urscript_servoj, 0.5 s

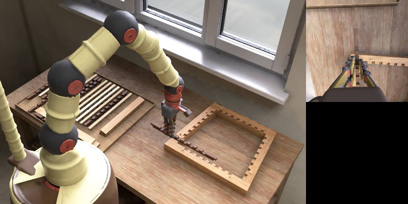R joints 17 17 37 98 1 28 -107, 514 -142 115, 0 1 -100, 100 -1 0, 13. Torso joints 255. Base. Camera -485 -761 1388, 59 43 -68, 58 -81 0
servoj([0.2916, 0.2926, 0.6416, 1.7165, 0.0202, 0.4891, -1.8660])
rq_move(229)
set_torso([0.255])
set_base([0.000, 0.000, 0.0000])

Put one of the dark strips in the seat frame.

servoj([0.4401, 0.4145, 0.5856, 1.5578, 0.0035, 0.5754, -1.9995])
rq_move(237)
set_base([0.000, 0.000, -0.0002])
